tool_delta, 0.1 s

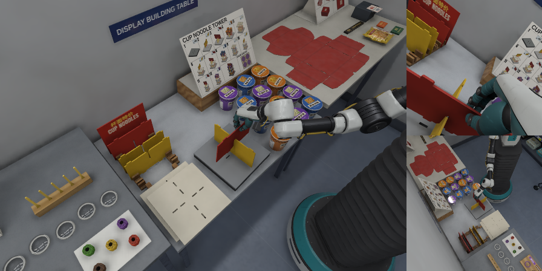R 146 782 622, -14 99 3, -71 -12 69, 0, tips 15 40 124, 24 54 125, 6 54 125, -10 43 56, -22 42 51. Base. Camera 975, 0 80 60, 100 0 0

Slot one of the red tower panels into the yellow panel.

R498499505t501514495i498493497m499493496r500500500l500500500 B500500500
